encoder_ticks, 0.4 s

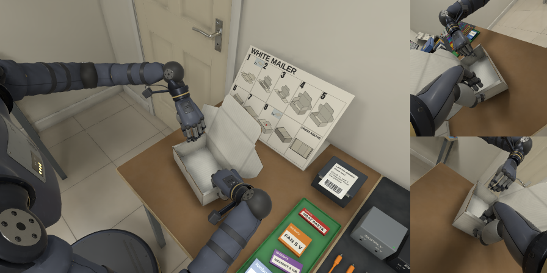R joints 25 28 -18 88 81 -83 -66, 510 -157 846, 4 25 -97, 9 96 25, 0, tips 15 36 122, 17 54 123, 6 47 63, -10 43 56, -22 42 51. L joints 56 29 -58 86 86 -74 -47, 528 56 899, 0 0 -100, 3 100 0, 13, tips 15 -33 124, 21 -62 125, 4 -61 125, -12 -61 122, -27 -63 109. Torso joints 704. Base. Camera 245 -478 1569, 37 55 -75, 84 -55 1
2336,2368,1847,3047,2968,1103,1292,0,15,36,122,17,54,123,6,47,63,-10,43,56,-22,42,51,2684,2375,1392,3030,3022,1202,1517,13,15,-33,124,21,-62,125,4,-61,125,-12,-61,122,-27,-63,109,704,0,0,2048

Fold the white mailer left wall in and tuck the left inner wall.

2333,2361,1836,3021,2958,1109,1278,0,20,67,107,22,27,107,6,45,62,-10,43,55,-21,41,51,2666,2365,1386,3002,3014,1218,1490,0,15,-40,124,21,-56,125,4,-52,125,-12,-52,122,-27,-54,109,703,0,0,2048
